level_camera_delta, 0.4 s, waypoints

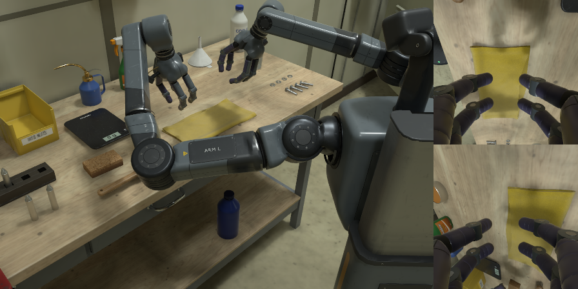R 61 696 1405, -46 88 11, 63 42 -66, 40, tips 22 -30 176, 22 30 176, -22 30 176, -22 -30 176. L -117 706 1233, 18 97 19, -69 -1 73, 40, tips 22 29 176, 22 -30 176, -22 -29 176, -22 30 176. Camera 1755, 1 59 81, 100 -1 0

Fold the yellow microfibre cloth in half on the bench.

R503487497499500499501t500499499i500500500m500500500r500500500 L504487495499500500501t500501500i500500500m500500500r500500500
